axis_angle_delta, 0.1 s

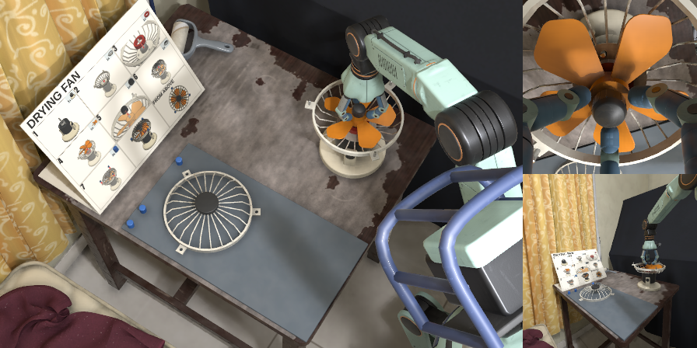R 456 -187 182, 0 0 -100, -72 69 0, 38, tips 0 -27 146, 23 13 147, -24 14 147. Base. Camera -31 670 1664, 32 -35 -88, -76 -65 -2

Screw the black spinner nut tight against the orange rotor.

position: 0.0 0.0 0.0; rotation: 0.00 0.00 1.00 8.1; gripper: 3.7; thumb: 0.0 0.0 0.0; index: 0.0 0.0 0.0; middle: 0.0 0.0 0.0
base: 0.0 0.0 0.0
